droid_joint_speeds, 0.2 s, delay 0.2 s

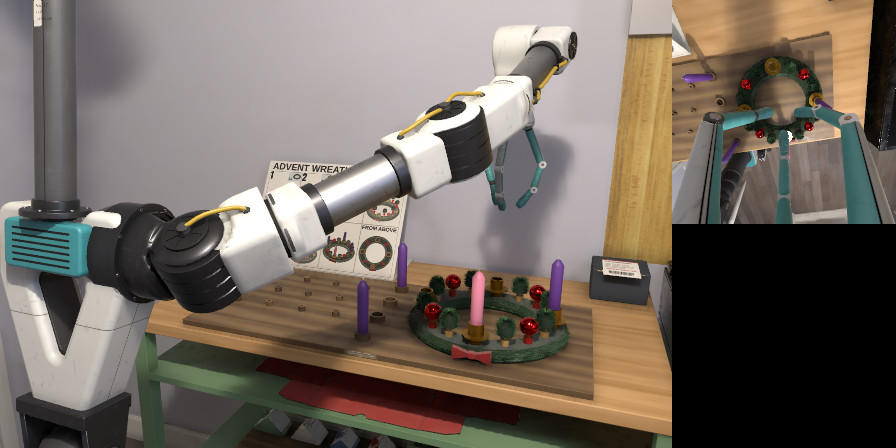R joints 131 49 -106 38 -85 112 -64, 628 -520 1116, 0 -1 -100, -64 -77 1, 36, tips 0 -25 199, 21 12 199, -21 12 199. Torso joints 245. Base. Camera -540 -656 1371, 89 38 -25, 39 -92 -1

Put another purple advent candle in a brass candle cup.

[-0.05, -0.22, -0.24, 0.27, 0.36, -0.29, 0.67, 0.79, 0.000, 0.000, 0.000, 0.000, 0.000, 0.000, 0.000, 0.000, 0.000, -0.015, 0.000, 0.000, 0.00]
